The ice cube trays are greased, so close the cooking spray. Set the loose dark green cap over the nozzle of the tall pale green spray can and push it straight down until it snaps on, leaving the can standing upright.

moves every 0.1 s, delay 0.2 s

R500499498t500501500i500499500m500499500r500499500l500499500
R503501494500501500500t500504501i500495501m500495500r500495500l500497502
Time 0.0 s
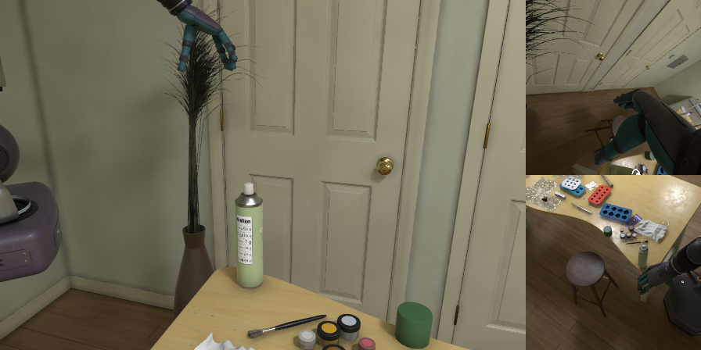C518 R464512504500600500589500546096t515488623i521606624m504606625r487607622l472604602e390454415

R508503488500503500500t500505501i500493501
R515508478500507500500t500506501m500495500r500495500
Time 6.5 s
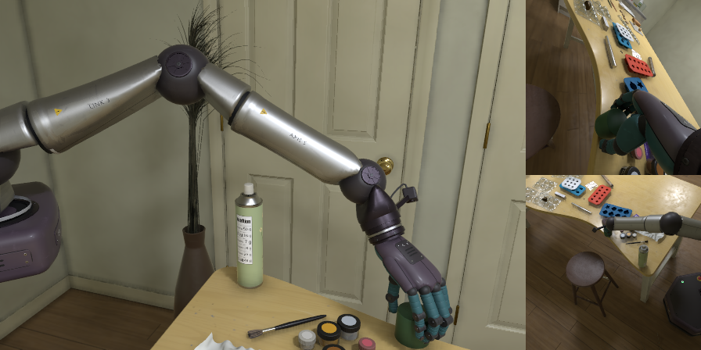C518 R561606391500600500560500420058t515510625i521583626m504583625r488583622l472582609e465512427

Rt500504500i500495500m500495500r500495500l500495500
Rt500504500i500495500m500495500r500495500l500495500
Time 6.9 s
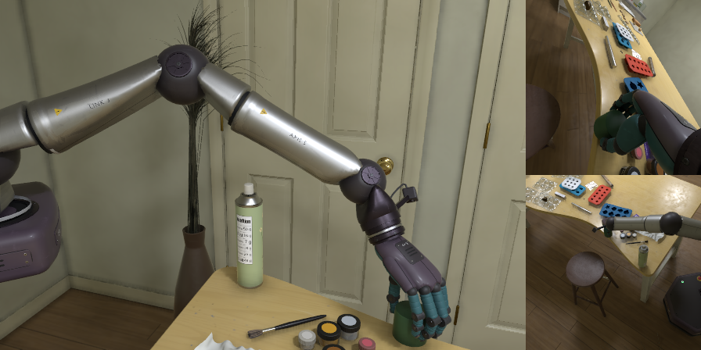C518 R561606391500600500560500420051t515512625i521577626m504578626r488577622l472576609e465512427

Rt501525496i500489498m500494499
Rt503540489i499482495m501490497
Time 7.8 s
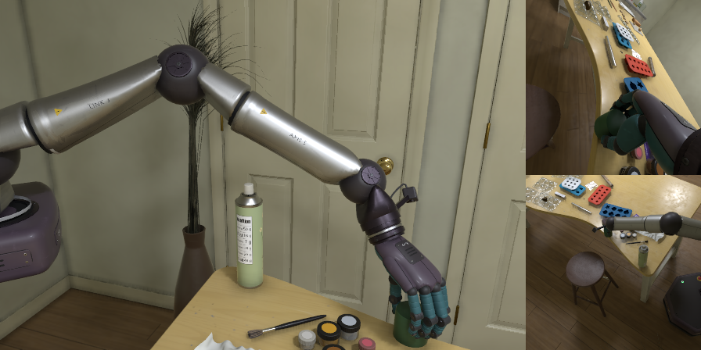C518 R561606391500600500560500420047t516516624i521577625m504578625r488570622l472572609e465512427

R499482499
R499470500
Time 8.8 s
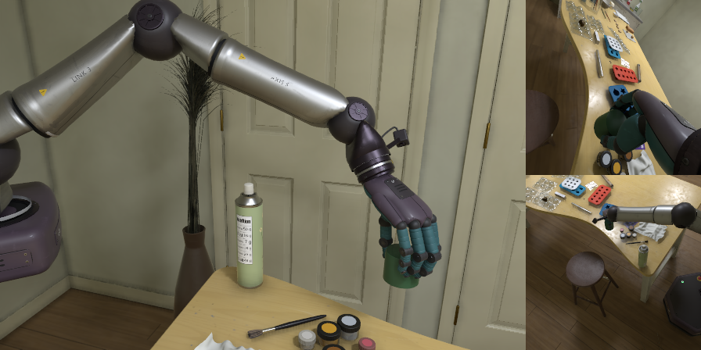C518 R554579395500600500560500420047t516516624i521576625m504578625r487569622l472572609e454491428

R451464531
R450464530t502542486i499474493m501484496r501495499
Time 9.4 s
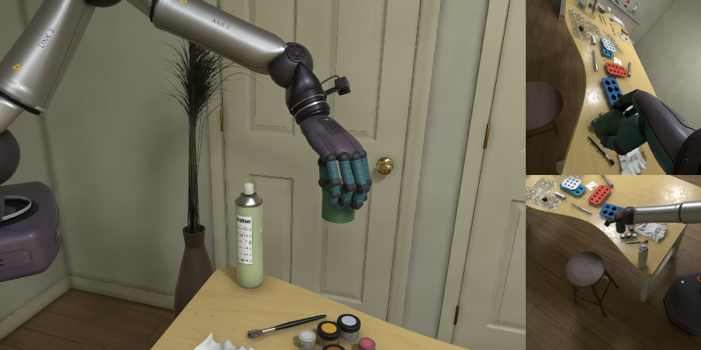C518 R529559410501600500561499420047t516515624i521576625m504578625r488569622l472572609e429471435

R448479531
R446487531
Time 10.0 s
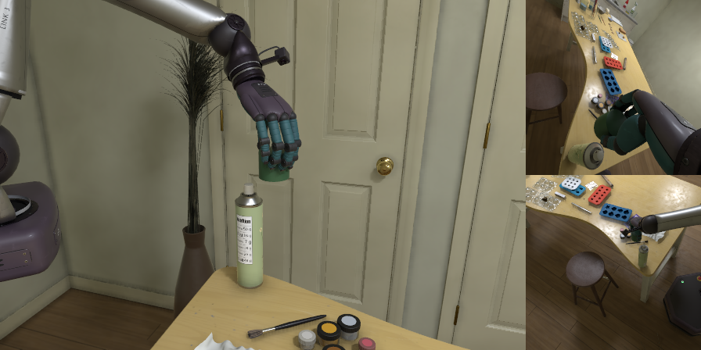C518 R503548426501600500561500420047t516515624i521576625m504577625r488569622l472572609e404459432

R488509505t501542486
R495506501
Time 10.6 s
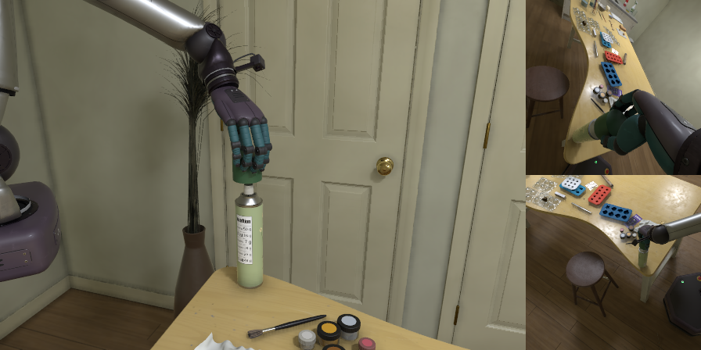C518 R492551432500600500561500420047t516515624i521576625m504577625r488569622l472572609e398458430

hold
R500500498
R500500497
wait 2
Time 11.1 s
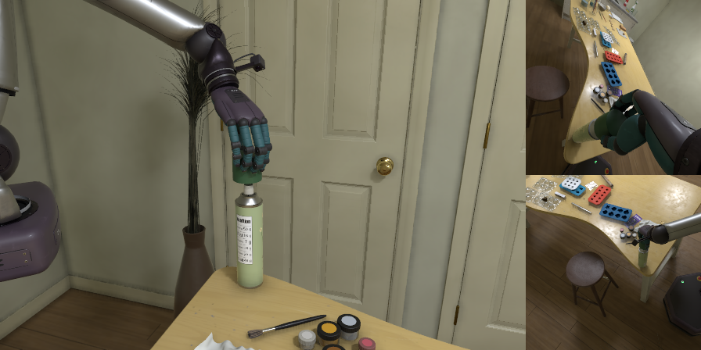C518 R493551432500600500561500420047t516515624i521576625m504577625r488569622l472572609e399458430

hold
R500503498
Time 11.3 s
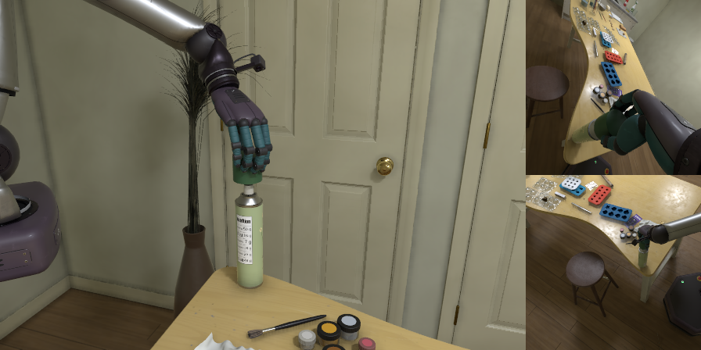C518 R493551431500600500561500420047t516515624i521576625m504577625r488569622l472572609e399458430

R500506496
R501511496
R501513496
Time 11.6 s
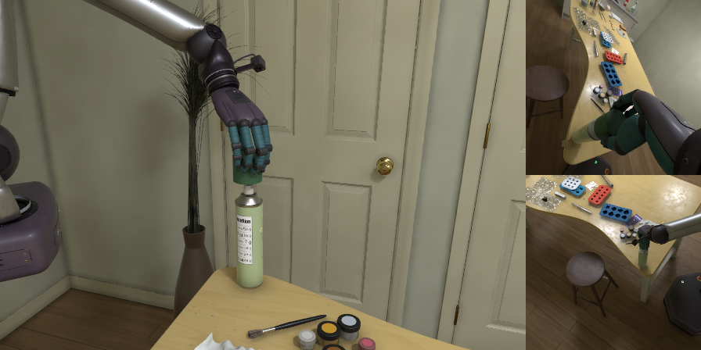C518 R493552431500600500561500420047t516515624i521576625m504577625r488569622l472572609e399458430

R500515498
R499515499
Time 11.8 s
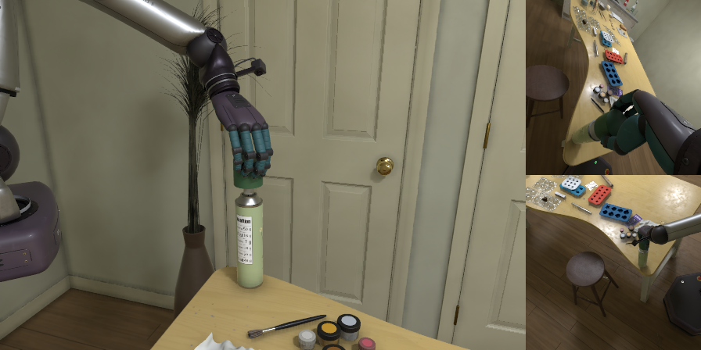C518 R493555431500600500561500420047t516515624i521576625m504577625r488569622l472572609e400458431

R499512499
R500509498
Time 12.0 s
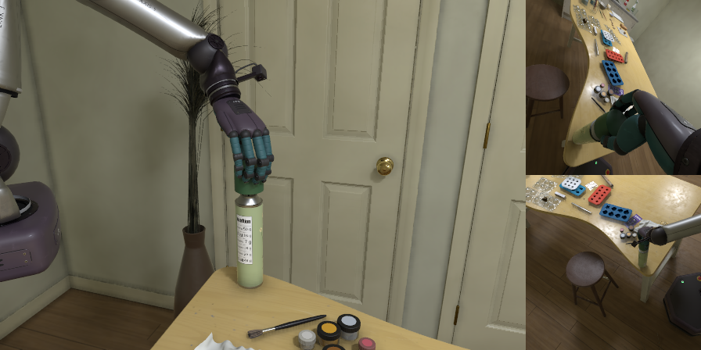C518 R493557431500600500561500420047t516515624i521576625m504577625r488569622l472572609e401459433

R499506499
R499505499
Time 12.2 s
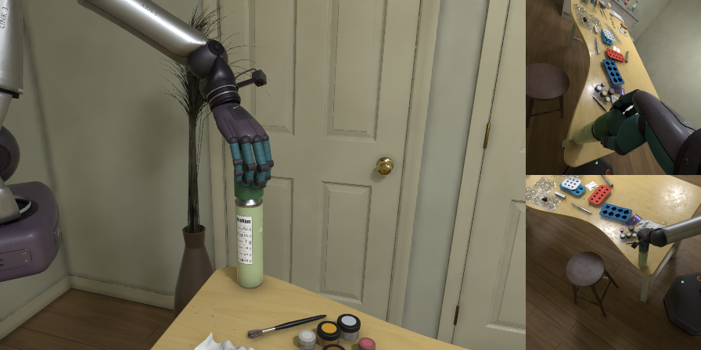C518 R493559431500600500561500420047t516515624i521576625m504577625r488569622l472572609e401459433

R499504500
R499504499
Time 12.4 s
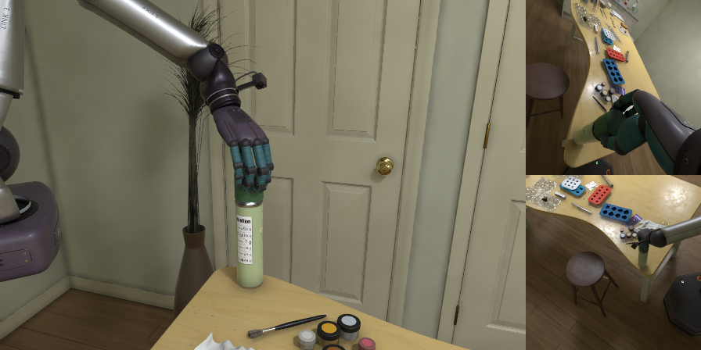C518 R493560431500600500561500420047t516515624i521576625m504577625r488569622l472572609e402459434

R499504498
R499505498
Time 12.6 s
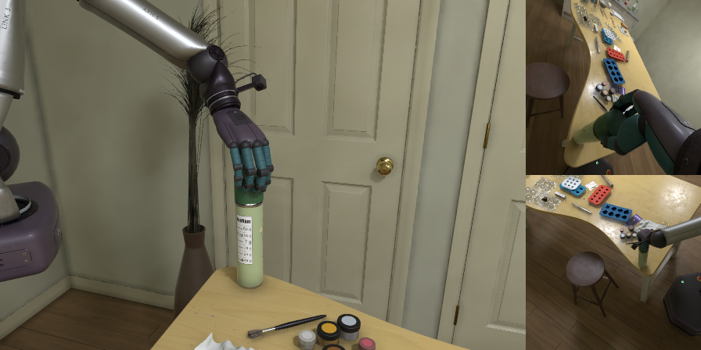C518 R493561431500600500561500420047t516515624i521576625m504577625r488569622l472572609e402460434

R499506498
R499507498
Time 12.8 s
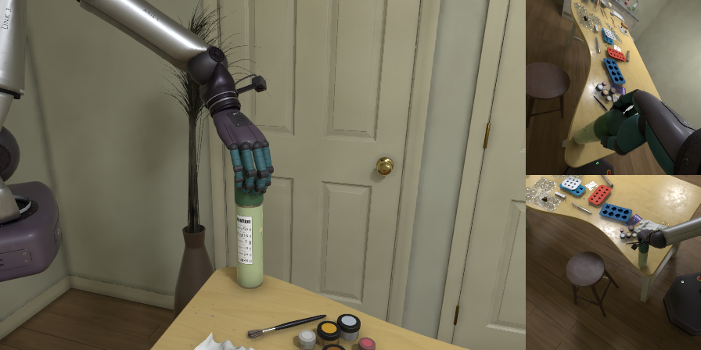C518 R493561431500600500561500421047t515515624i521576625m504577625r488569622l472572609e402460435

hold
R499506498
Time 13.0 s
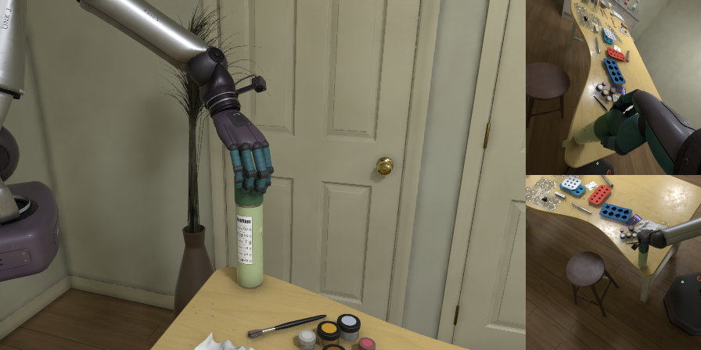C518 R493562431500600500561500421047t515515624i521576625m504577625r488569622l472572609e403460435

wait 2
R499503498
R499501497t500533492i500481496m500488497r500497499
Rt500512498i500493499m500496499r500499500
Rt500499500i500501500m500501500r500501500l500501500
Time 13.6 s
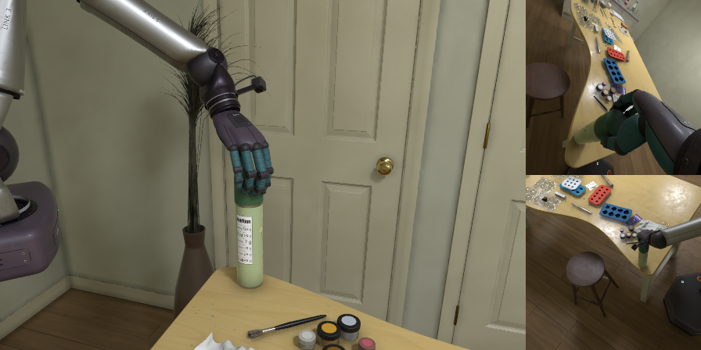C518 R493562431500600500561500420047t515515624i521576625m504577625r488569621l472572609e403460435

R499501498t500497500i499503500m500503500r500503500l500504500
Rt500496500i499505500m500505500r500506500l500506500
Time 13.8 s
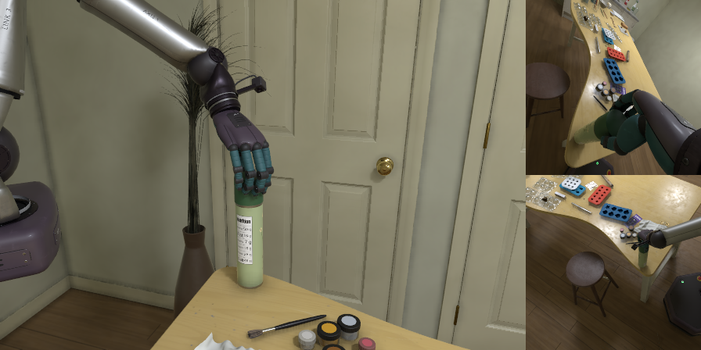C518 R493562431500600500561500420048t515514624i522576625m504577625r488569621l472572609e403460435

Rt500485499i500517500m500517500r500522500l501517500
Rt500478498i500519500m500520500r500522501l500521497
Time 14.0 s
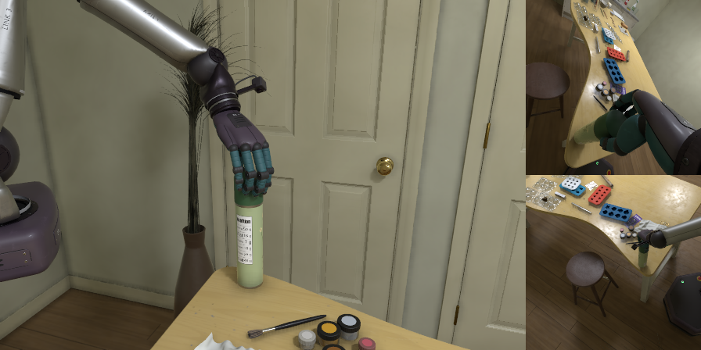C518 R493562430500600500561500420051t516512624i521578625m504579625r488570621l472573609e403460435

Rt500486500m500513500r500518500l501515497
Rt500496501r500510499l500508497
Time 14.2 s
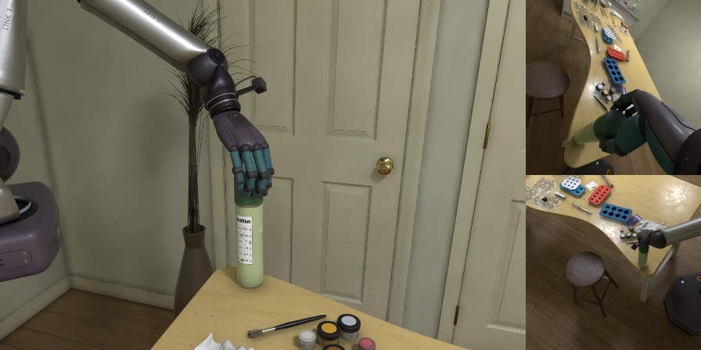C518 R493562430500600500561500420063t516507624i521584626m504585625r488578622l472581610e403460435

Rt500503501l500504498
hold
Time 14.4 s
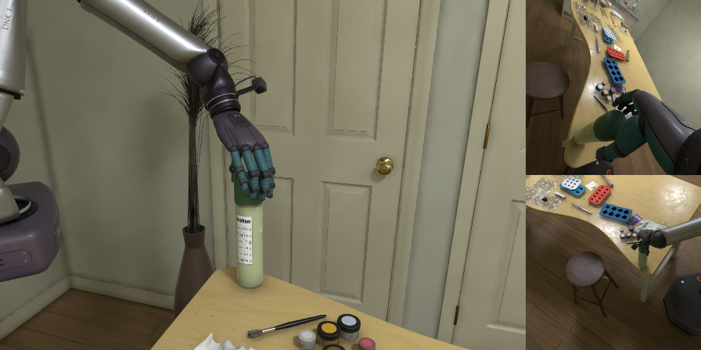C518 R493562430500600500561500420090t516492623i521597626m503598625r488593622l472595607e403460435

hold
R499498499
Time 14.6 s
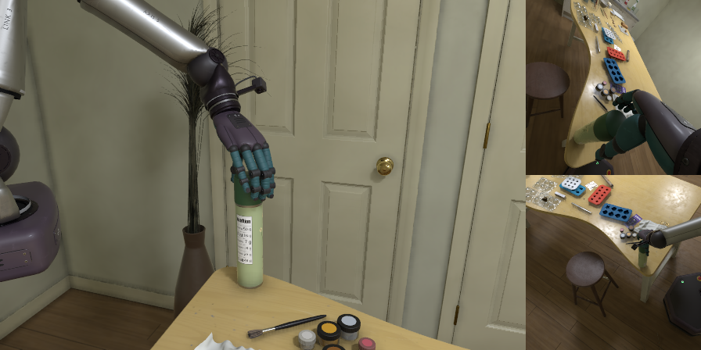C518 R493562430500600500561500420089t515494625i521598625m503598625r488598621l472597606e403460435

R499495499
R499490499
R499482499
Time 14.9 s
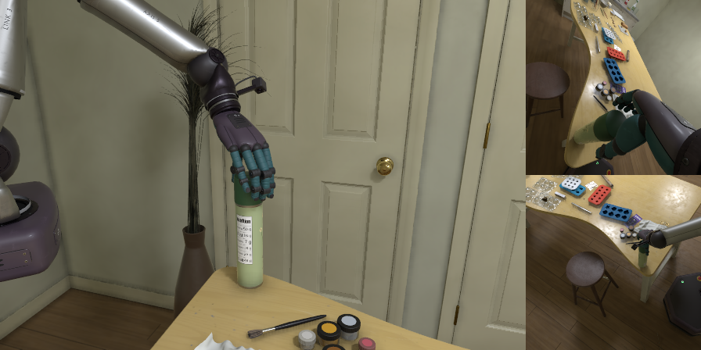C518 R493562430500600500561500420088t516495625i521598625m503598625r488599621l473596607e403460435

R499474499
R500465499
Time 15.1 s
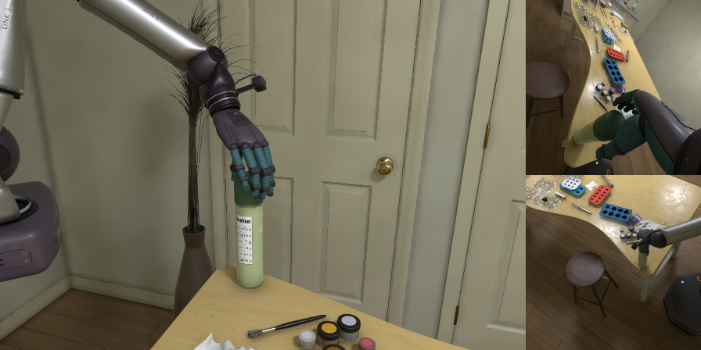C518 R493560430500600500561500420088t516495625i521598625m503598625r488599621l473596607e401459433

R500459499
R500459499
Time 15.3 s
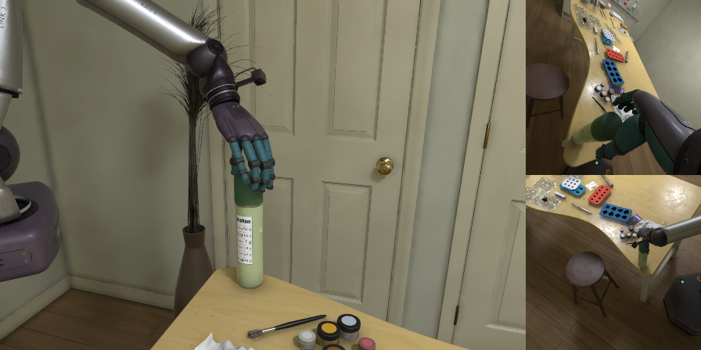C518 R493555431500600500561500420088t516495625i521598625m503598625r488599621l473596607e399458431

R500464499
R500473498
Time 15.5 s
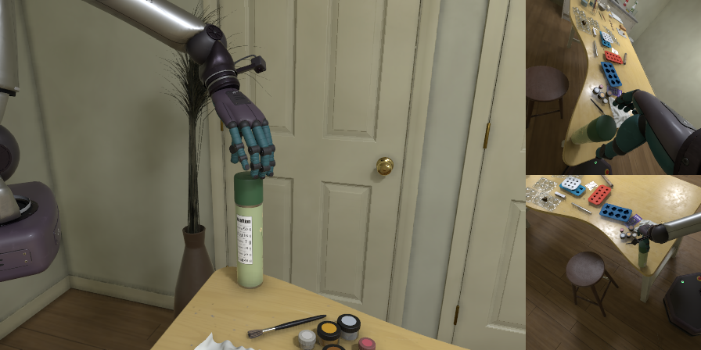C518 R493550431500600500561500420088t516495625i521598625m503598625r488599621l473596607e398457429

R500481497
R500489498
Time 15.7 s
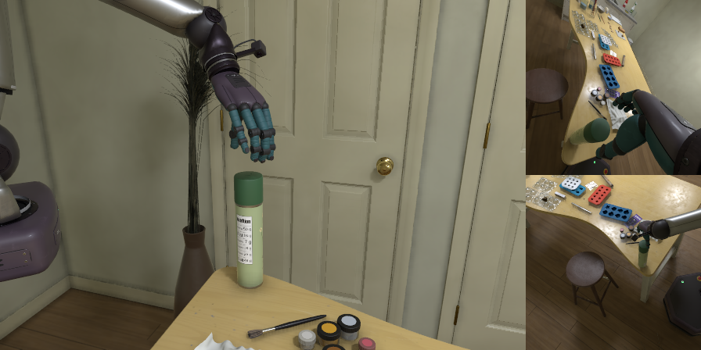C518 R493543431500600500561500420088t516495625i521598625m503598625r488599621l473596607e396456426

hold
hold
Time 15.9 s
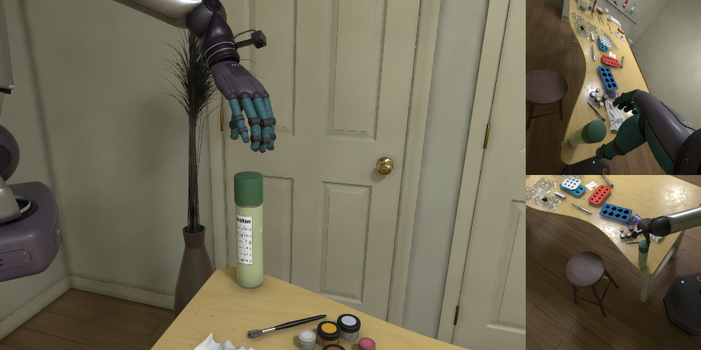C518 R493539430500600500561500420088t516495625i521598625m503598625r488599621l473596607e395456425

hold
hold
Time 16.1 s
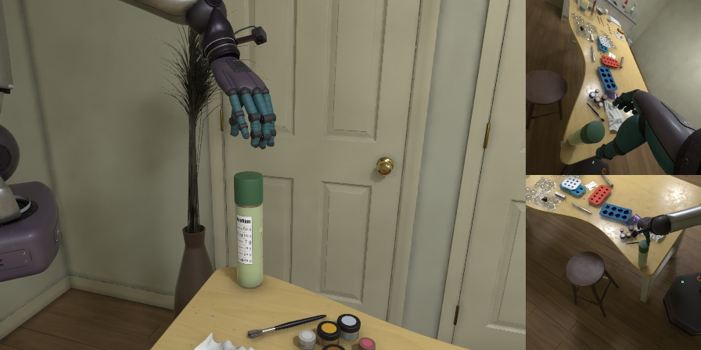C518 R493538430500600500561500420088t516495625i521598625m503598625r488599621l473596607e395456424

hold
hold
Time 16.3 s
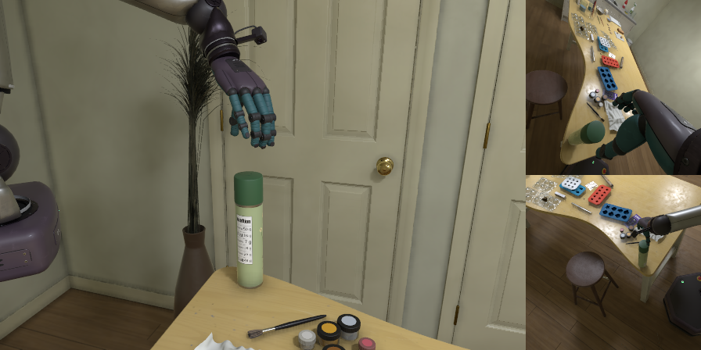C518 R493538430500600500561500420088t516495625i521598625m503598625r488599621l473596607e395456424

hold
hold
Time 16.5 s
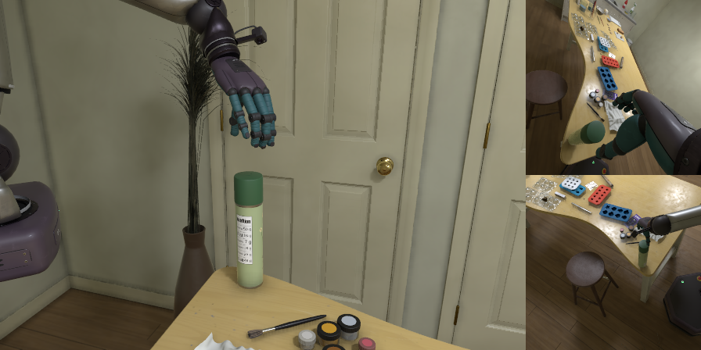C518 R493538430500600500561500420088t516495625i521598625m503598625r488599621l473596607e395456424

hold
hold
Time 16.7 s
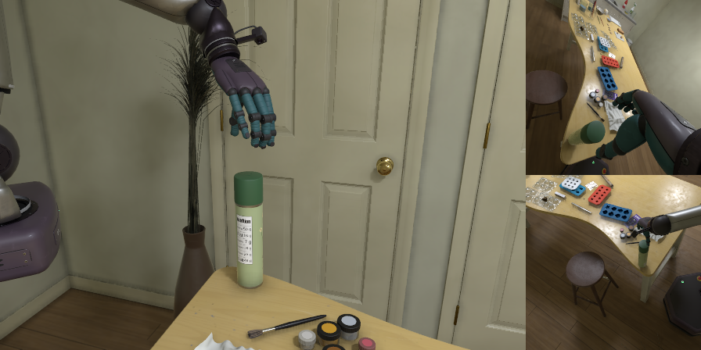C518 R493538430500600500561500420088t516495625i521598625m503598625r488599621l473596607e395456424

hold
hold
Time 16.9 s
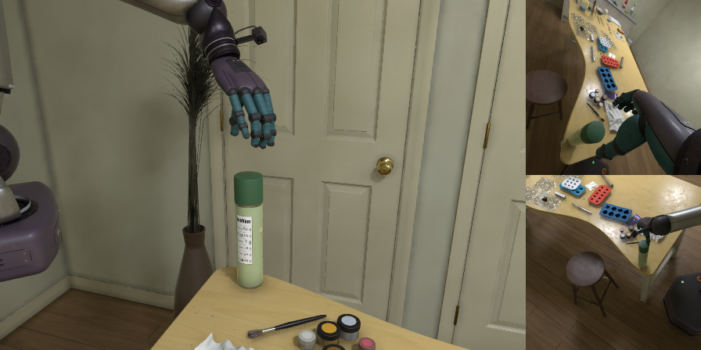C518 R493538430500600500561500420088t516495625i521598625m503598625r488599621l473596607e395456424

done
